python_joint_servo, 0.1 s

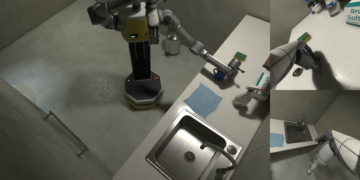R joints 130 36 -66 79 -86 103 -107, 480 89 630, 0 0 -100, 100 0 0, 104, tips 9 -10 133, 25 112 135, 7 113 135, -11 113 131. L joints 20 42 25 52 -10 -96 97, 392 833 3, 0 0 -100, 70 -71 0, 0, tips 18 -43 122, 19 -60 123, 7 -47 74, -11 -44 65. Torso joints 856. Camera 1324 -28 1404, -52 -4 -86, 7 99 -9
right.servo_j([2.275, 0.628, -1.146, 1.377, -1.503, 1.797, -1.873])
right.gripper.move(0.104)
right.move_thumb(0.009, -0.010, 0.133)
right.move_index(0.025, 0.112, 0.135)
right.move_middle(0.007, 0.113, 0.135)
right.move_ring(-0.011, 0.113, 0.131)
left.servo_j([0.357, 0.736, 0.438, 0.899, -0.182, -1.681, 1.687])
left.gripper.move(0.000)
left.move_thumb(0.018, -0.043, 0.122)
left.move_index(0.019, -0.060, 0.123)
left.move_middle(0.007, -0.047, 0.074)
left.move_ring(-0.011, -0.044, 0.065)
torso.move(0.856)

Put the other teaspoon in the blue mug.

right.servo_j([2.275, 0.627, -1.146, 1.375, -1.503, 1.797, -1.874])
left.servo_j([0.357, 0.736, 0.439, 0.902, -0.181, -1.686, 1.685])
left.move_thumb(0.018, -0.048, 0.121)
left.move_index(0.020, -0.056, 0.121)
left.move_middle(0.007, -0.047, 0.071)
left.move_ring(-0.011, -0.045, 0.062)
